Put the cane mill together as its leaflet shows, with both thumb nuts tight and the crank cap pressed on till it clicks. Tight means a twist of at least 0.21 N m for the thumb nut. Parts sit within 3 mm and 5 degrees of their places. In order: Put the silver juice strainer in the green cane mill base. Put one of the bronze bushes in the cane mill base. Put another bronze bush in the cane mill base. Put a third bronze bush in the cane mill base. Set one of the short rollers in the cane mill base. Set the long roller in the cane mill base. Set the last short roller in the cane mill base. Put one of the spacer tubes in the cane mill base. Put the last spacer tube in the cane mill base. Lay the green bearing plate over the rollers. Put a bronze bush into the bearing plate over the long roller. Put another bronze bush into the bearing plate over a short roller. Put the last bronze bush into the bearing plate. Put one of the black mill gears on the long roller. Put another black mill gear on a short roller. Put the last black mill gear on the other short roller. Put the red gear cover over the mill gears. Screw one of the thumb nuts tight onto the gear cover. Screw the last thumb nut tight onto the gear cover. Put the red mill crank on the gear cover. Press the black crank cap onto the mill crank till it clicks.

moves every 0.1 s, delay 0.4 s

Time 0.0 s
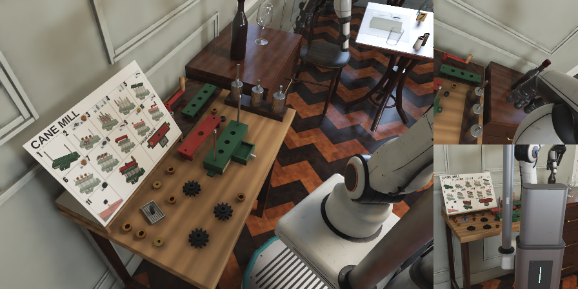C546 R577597456500600501438499579136t521485675i530648677m506649678r482650673l460647646e597558333

hold
R500502500
R500508500e500508500
R500516500e500517500
R500522500e500522500
R500526500e500522499
R500525500e500521499
R500521500e500521500
R500519500e500521500
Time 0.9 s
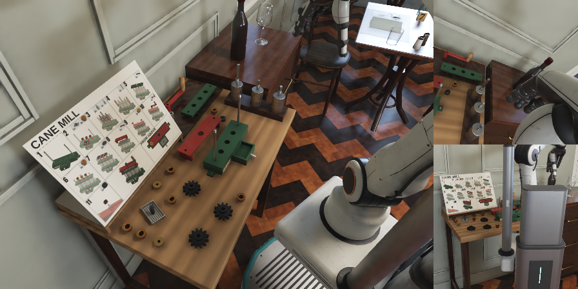C546 R577603456500600501438499579136t521485675i530648677m506649678r482650673l460647646e597561333

R500520500e500521500
R500520500e500520500
R500520500e500520500
R501515500e500520501
Re500514501
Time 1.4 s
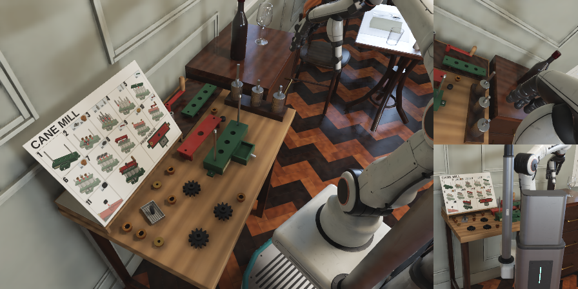C546 R577615456500600501438499579136t521485675i530648677m506649678r482650673l460647646e597573333

R500501500
hold
R500501500
hold
hold
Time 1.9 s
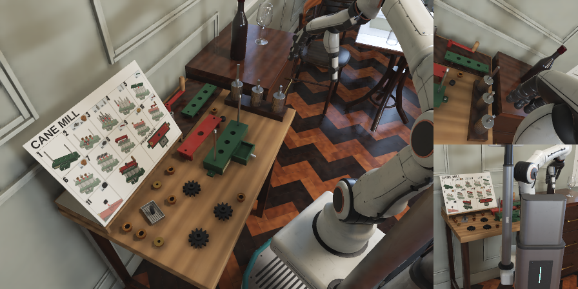C546 R578622456500600501438499579136t521485675i530648677m506649678r482650673l460647646e597583333

Ri499500500m500495500
Ri496500500m500466495r500478502l501493503
Ri494500500m501428470r501439488l503462509
Ri493500499m502426443r503412448l509419487
Rm503453439r503433425l509417448
Rm502483463r502471437l506450435
Rm501496487r501497470l502488456
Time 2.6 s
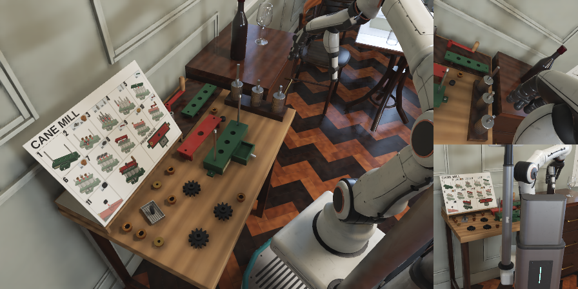C546 R577623456500600501438499579136t521485675i529648677m506639678r482645673l460645647e597583333

Rm500498492l500502482
Rt500501500i499500500m500499494r501501498l501502493
R492498500t500507501i500495500
R482495501500501500500t500512501i500490500r500500499
R465498500500502500500t500516501i500489500
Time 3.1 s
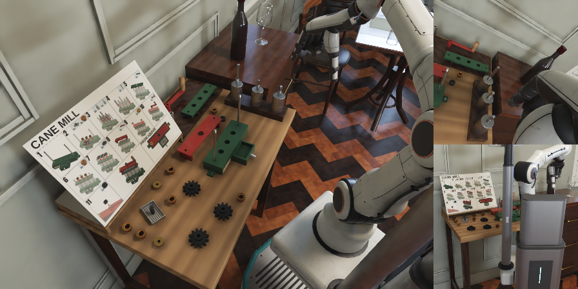C546 R577623456500600501438499579097t521484675i522643678m509563612r485556596l469553592e597583333

R449504497500503500500t500513500i500490499
R441509492500503500500t500513500i500489500
R438511487501504501500t500513500i500488500
R440513481501505501500t500513500i500487500
R443514476501505501500t500511500i500488500
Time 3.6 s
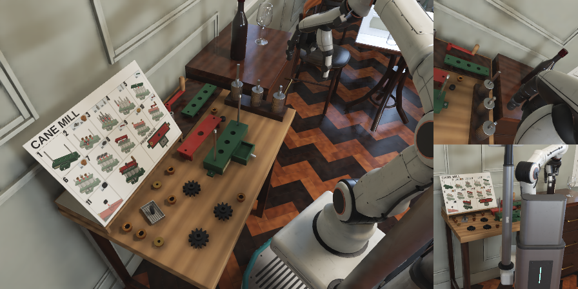C546 R572621456500600501439500579083t522494676i522635678m509562606r486557594l470555585e600583334

R447515471501506502500t500510500i500488500
R449516468501506502500t500510500i500488500
R451517464500506501500t500509500i500488500
R453518461500506501500t500509500i500488500
R455520457500507501500t500510500i500488500
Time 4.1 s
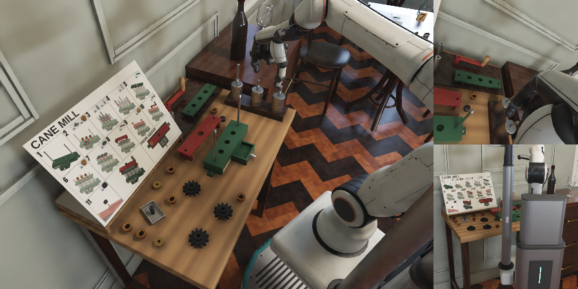C546 R538628449502600500447501585050t522516677i521614678m509562606r486557594l470555585e611583337

R457520455499507501500t500510500i500493500
R458521455499507501500t500510500i500494500
R459523456499507501500t500499500i500498500
R460524456499507501500t500506498i501489497m500500498r500500498l500501498
R461525457498507501500t500502500i500498500m500501500r500501500l500501500
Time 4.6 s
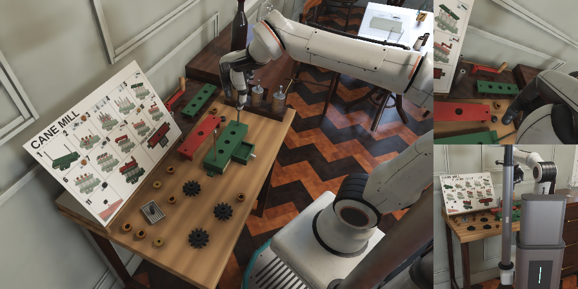C546 R511637429501600502458499591027t522531677i522597678m509561605r486557594l470555585e617582347

R461526458498507501500t500504500i499500500r500500501
R461528459498507500500t500501501m500500501r500500501l500500501
R460528459498506500500t500503499i500497499
R460529460499506501500t501512497i502487496m500500497r500500496l501500497
R461530460499507501500t500502500i500501500m500500501r499500500l501500500
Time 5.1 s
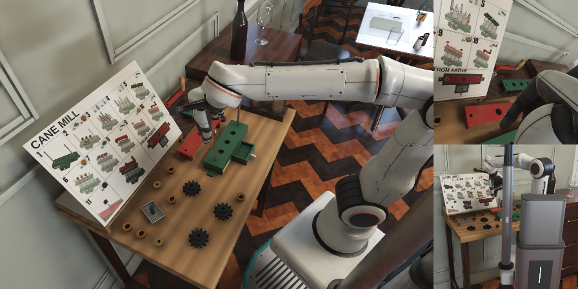C546 R488650405500600502471498596013t522540676i523586677m509562604r486557593l470556584e604580358

R462530460498507501500t500504500i500498500m500500499r500500499l501500499
R464529463498506501500t500508498i500494498m500500496r500501497l500500497
R469528468499505500500t499497501i499504501m500500501r500500501l500500501
R478525477499504500500m500500502
R487521488r500500503
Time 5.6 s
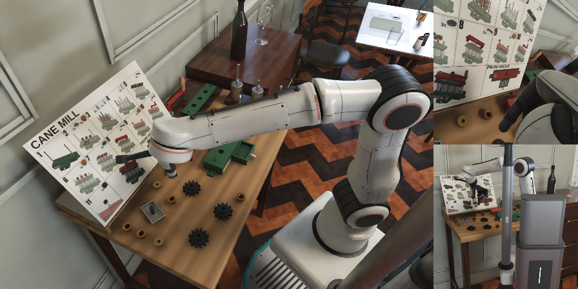C546 R466665382500600502485498599002t522548675i523582676m509562604r486557592l470556583e577582357

R495513496r500500501
hold
R502499501499500501500
hold
hold
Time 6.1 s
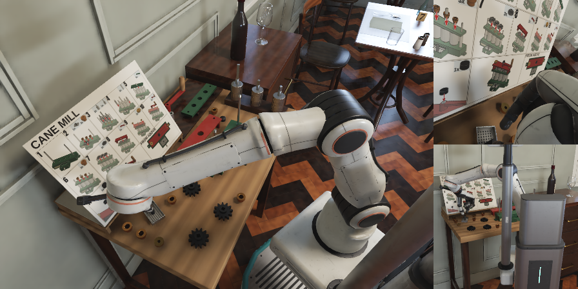C546 R451680367501600501494499600010t521544676i522588678m509562605r486557594l470556585e556590351

hold
hold
hold
hold
R504506502
R506512503500501501500
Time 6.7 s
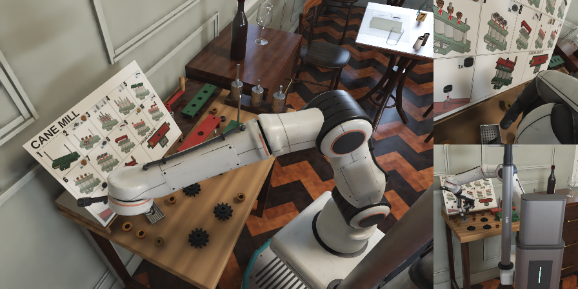C546 R450681367500600500493500600011t521543677i522589678m509562605r486557594l470556585e556590351

R505515503
R503513501
R502508500
hold
Ri499502501
hold
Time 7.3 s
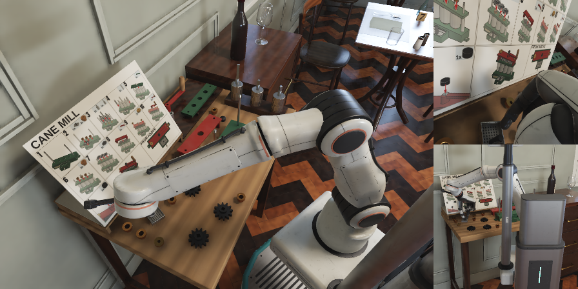C546 R452686368499600500494500600011t521543677i522589678m509562605r486557594l470556585e556590351

Rt500504500i500500501
Rt500505500i500496500
R502502500499500499500t500505500i500495500
Rt501500500i501494500
R502502500t500499500i500495500
Ri501495500
Ri501494500
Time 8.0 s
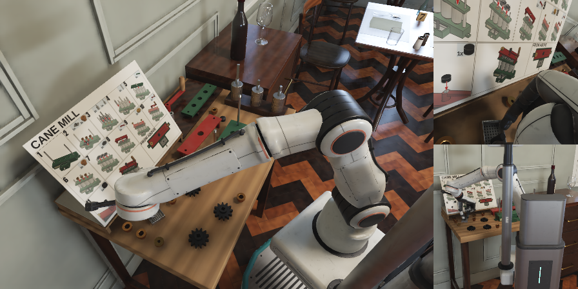C546 R452687368499600500494500600008t521545677i522587678m509562605r486557594l470556585e556590351

Ri501495500
Ri500494500
Rt500506499i500497499l501500499
Rt501510498i501493497m500500496r500501496l501500497
Rt501511498i502493497r500500496l501500496
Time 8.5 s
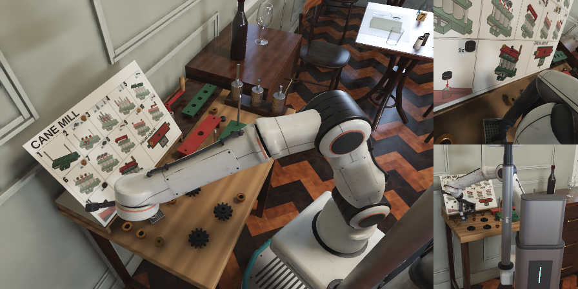C546 R452688367500600500494500600004t521544677i523578679m509562605r486557594l470556585e555591351

Rt501511497i501496497m500500495r500500496
Ri501497498m500500495r500500496l501501496
Rr500500496
Rt501507498i501492497m500500496r500501496l501501497
R501498500m500500496r500501496l500501497
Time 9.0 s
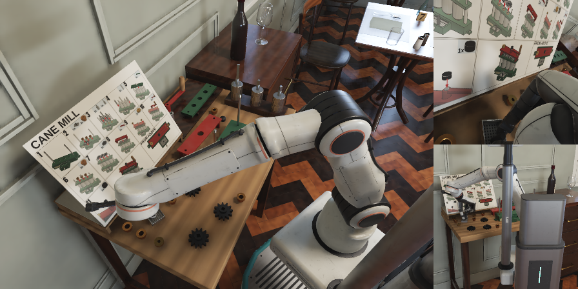C546 R452688367500600500494500600001t521545677i524573678m509562602r486557590l470556582e556591351

hold
R501497500m500500496r500501496l500501497
R501496500m500500496r499501496l500501497
R501494500
R501492501m500501497r499502498l500501498
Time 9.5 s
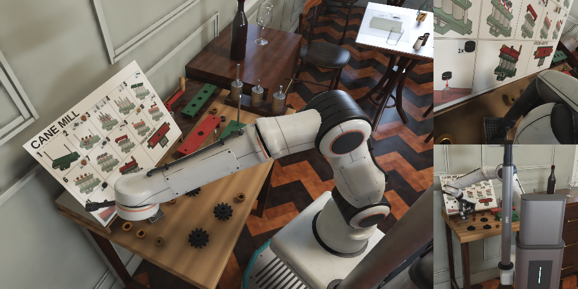C546 R452688367500600500494500600000t521548676i523577678m509562595r486558585l470558576e556591351

R501490501
R505482504500497500500
R510473508500493500500
R520464517500485501500
R528461523500479500500
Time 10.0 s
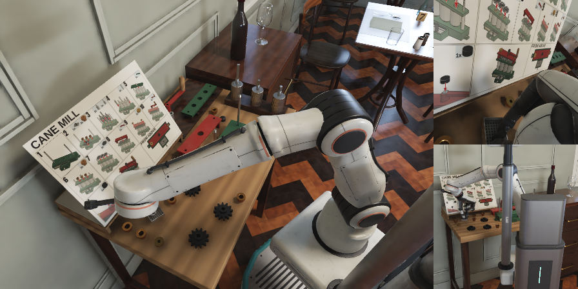C546 R452685368500600500494500600000t521548676i523577678m509563590r486559580l469559573e556590351

R533459528500476500500
R534461528500475500500
R536461530500474500500
R536461530500473500500
R534464529500475501500
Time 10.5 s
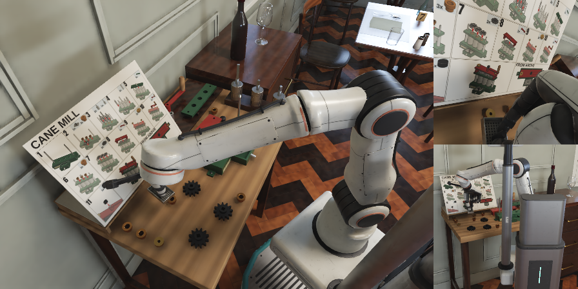C546 R461669375500600500469500595000t522548676i523576678m509563589r486560580l469559572e573583356

R532468527500478501500
R530472526500480500500
R528476525500481500500
R527479524500481500500
R527482524501481500500
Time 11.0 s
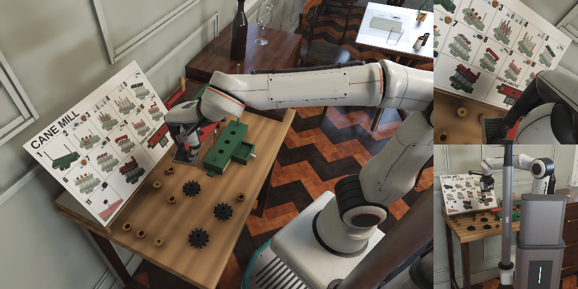C546 R480649391499600500428500569000t522548676i523576678m509563589r486560580l469559572e607580357

R527486523501482500500
R527491523500482499500
R527494522500481499500
R527501522500480499500
R528510522499480499500
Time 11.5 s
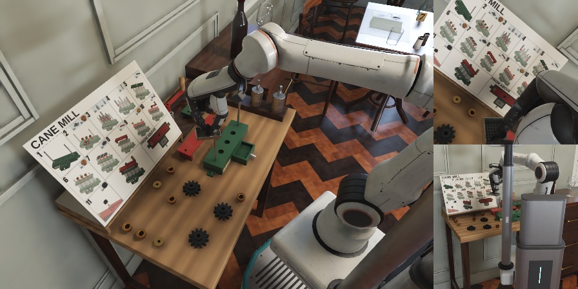C546 R495638404499600501408499539000t522548676i523576678m509563589r486560580l469559572e619582348

R528516523499479499500
R529526523500477499500
R529539521500475498500
R527550518499475498500
R521555515499478498500
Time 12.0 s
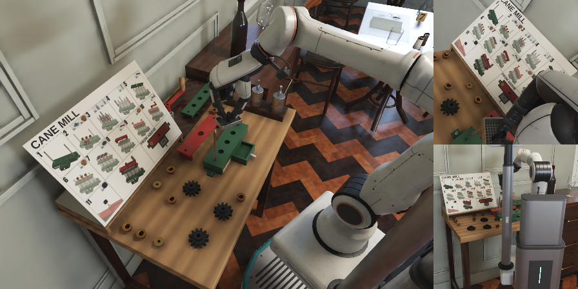C546 R510638416498600501400498503000t522548676i523576678m509563589r486560580l469559572e613582343

R516556510499483498500
R510552506499488498500
R506541502500493498500
R503529500
R501515499
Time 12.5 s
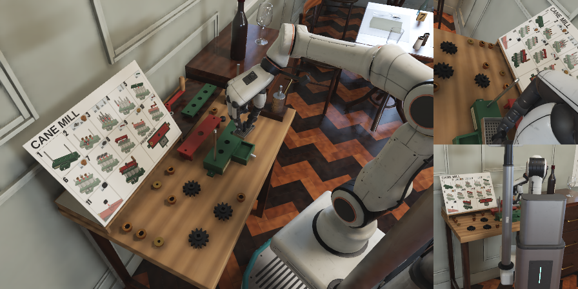C546 R523662426498600501408499461000t522548676i523576678m509563589r486560580l469559572e601580352

R501505499
hold
hold
hold
hold
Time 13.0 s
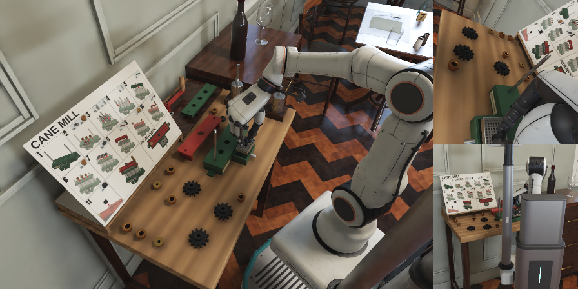C546 R525679427500600500412500453000t522548676i523576678m509563589r486560580l469559572e597579361

hold
R500500499
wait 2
R500499500499499500500
R498501499499497499500
R496504498499495497500
R497507498499496497500
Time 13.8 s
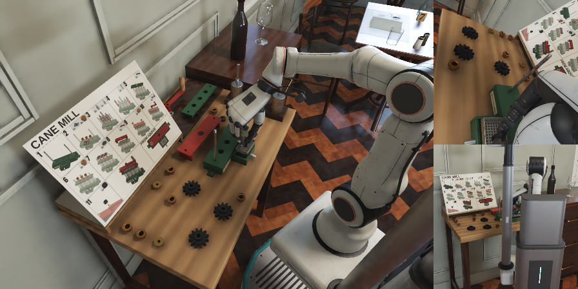C546 R525679427500600501412500453000t522548676i523576678m509563589r485560580l469559572e597579361

R498510499
R500511499
R501510499
hold
R502502501t499505499i501492497m500501500r500501499
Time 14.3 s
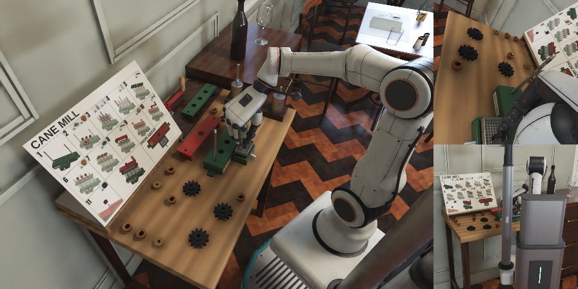C546 R524680426503600499414502448000t522548676i523576678m509563589r486560580l469559572e595580365

hold
hold
R502499500
R502498500
R502498501
hold
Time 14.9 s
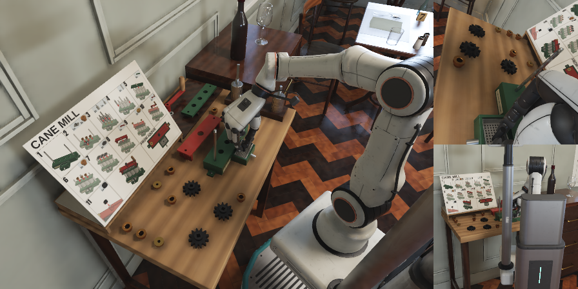C546 R523684426503600499414502448000t521550676i523577678m509564589r486560579l469559572e594580366

R501499500
hold
R502500501498500501500
R502499504490500503500t501503499i501494498r500500501
R501500507484499505500m500499501l501499501
